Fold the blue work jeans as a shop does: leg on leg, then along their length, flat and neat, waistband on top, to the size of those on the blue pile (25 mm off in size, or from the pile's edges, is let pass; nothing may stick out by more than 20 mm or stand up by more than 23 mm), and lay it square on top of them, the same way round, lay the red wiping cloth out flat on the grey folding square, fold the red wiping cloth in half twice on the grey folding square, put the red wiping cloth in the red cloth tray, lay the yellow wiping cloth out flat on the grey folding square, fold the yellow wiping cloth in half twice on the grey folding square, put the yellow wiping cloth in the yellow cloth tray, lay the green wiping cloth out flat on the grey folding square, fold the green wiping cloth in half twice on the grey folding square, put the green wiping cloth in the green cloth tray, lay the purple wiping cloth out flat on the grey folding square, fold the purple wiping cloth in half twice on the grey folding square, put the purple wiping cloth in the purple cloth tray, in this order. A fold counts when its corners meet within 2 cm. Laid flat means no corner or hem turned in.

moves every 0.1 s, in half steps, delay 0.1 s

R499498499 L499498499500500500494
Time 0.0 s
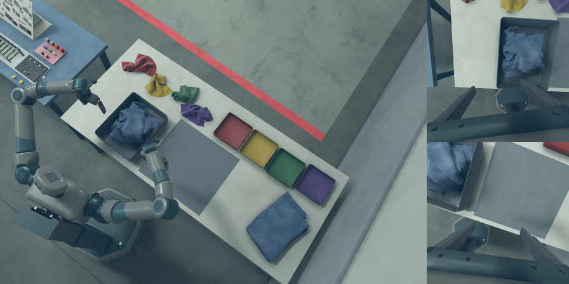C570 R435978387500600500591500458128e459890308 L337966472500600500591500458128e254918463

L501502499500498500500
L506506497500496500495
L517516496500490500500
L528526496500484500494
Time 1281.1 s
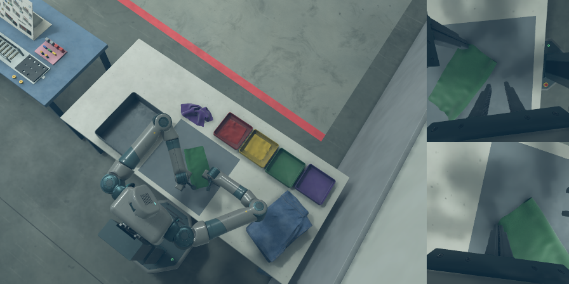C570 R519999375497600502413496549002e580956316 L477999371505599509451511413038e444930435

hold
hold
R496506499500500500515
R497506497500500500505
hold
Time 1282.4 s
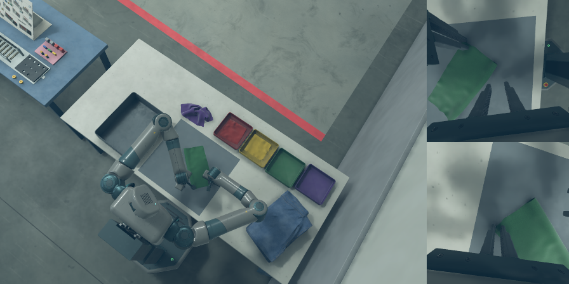C570 R520999375496600502413496549014e580956316 L477999371505599509451511413038e444930435

R504502496
R504502496499500499504
R504502496
R504502496500500500503
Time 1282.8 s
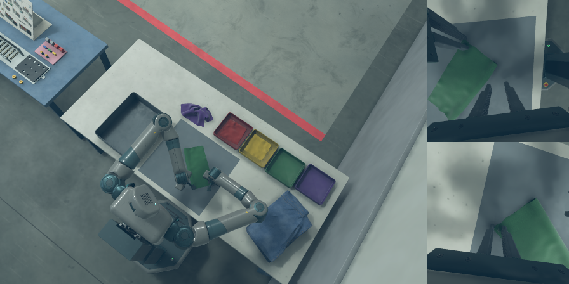C570 R521999375496600502413496549021e580956315 L477999371505599509451511413038e444930435

R505502494500500500500
R505502494500500500504
R505502494
R503502494500500500503
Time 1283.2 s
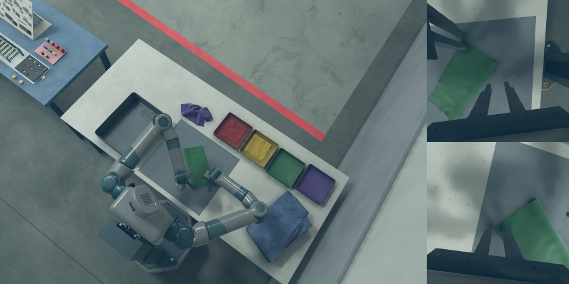C570 R522999374496600502413496549028e581956314 L477999371505599509451511413038e444930435

R503502494
R501502496500500500504
R501502496
hold
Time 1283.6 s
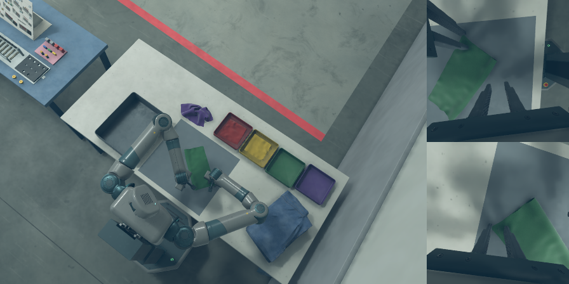C570 R522999374497600502413496549034e581956313 L477999371505599509451511413038e444930435

hold
hold
R500502497498500496500
R500500497494500492500
R499498499492500488500
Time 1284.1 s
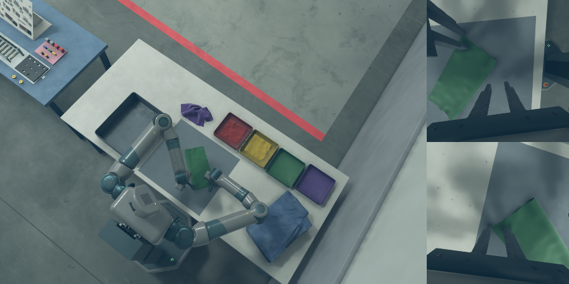C570 R523999373497600501413497549035e581956313 L477999371505599509451511413038e444930435

R499496499491500486503
R499496499494500489500
R499496499495500493503
R501498496
